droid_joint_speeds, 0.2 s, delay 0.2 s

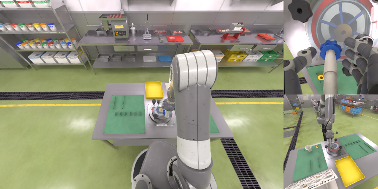R joints -41 34 -24 125 22 31 -25, 463 149 125, 0 0 -100, 98 19 0, 69, tips 0 -47 175, 30 39 177, 0 46 178, -30 42 178. Torso joints 906. Base. Camera 8 187 911, 55 25 -80, 41 -91 0

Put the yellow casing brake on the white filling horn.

[-0.01, 0.00, 0.00, 0.00, 0.00, 0.00, 0.01, 0.58, 0.000, 0.000, 0.000, 0.000, -0.008, 0.000, 0.000, 0.000, 0.000, 0.000, 0.000, 0.000, 0.000, 0.000, 0.000, 0.00]
